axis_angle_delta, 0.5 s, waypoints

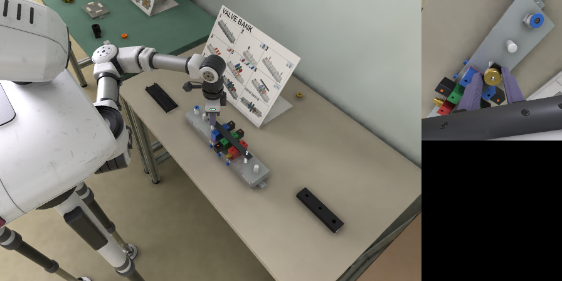R 617 34 102, 0 0 -100, 61 80 0, 32. Base. Camera 180 -537 937, 36 48 -80, 80 -60 0

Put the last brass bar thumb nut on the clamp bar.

position: 0.1 0.3 3.8; rotation: -0.02 -0.11 0.99 10.7
base: 0.0 0.0 0.0
